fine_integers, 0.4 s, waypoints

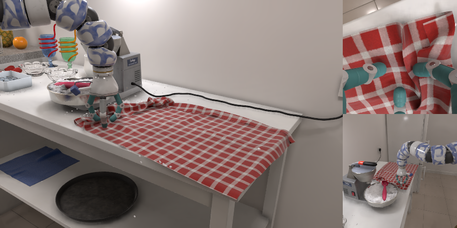R 529 -211 14, 1 0 -100, 76 65 0, 38, tips 0 -29 143, 25 14 142, -20 11 141. Camera -137 -893 406, 78 51 -36, 56 -83 3
52891,-21068,1439,13195,28459,36,3757,0,-2913,14287,2465,1408,14195,-1987,1127,14066

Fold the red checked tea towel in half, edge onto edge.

52750,-20854,1426,13200,28452,23,8058,0,-4808,14667,4197,2358,14680,-4196,2431,14704
